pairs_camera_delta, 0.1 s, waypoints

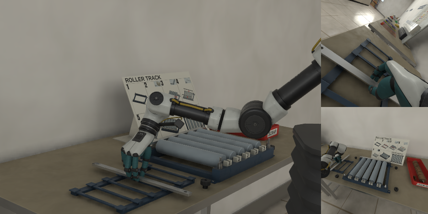R -69 215 1508, -5 98 19, -61 13 -78, 14, tips 15 31 124, 23 60 125, 6 60 125, -10 40 64, -21 40 58. Base. Camera 532, 5 -98 -19

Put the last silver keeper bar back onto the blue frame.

position x=+0 y=-6 z=-1 grip=-14 thumb thumb_x=+4 thumb_y=+34 thumb_z=-16 index index_x=-3 index_y=-18 index_z=-7 middle middle_x=-1 middle_y=-15 middle_z=-7 ring ring_x=+0 ring_y=+0 ring_z=-3 little little_x=+1 little_y=+1 little_z=-3 | base forward=+1 left=+1 turn_left=+0.0
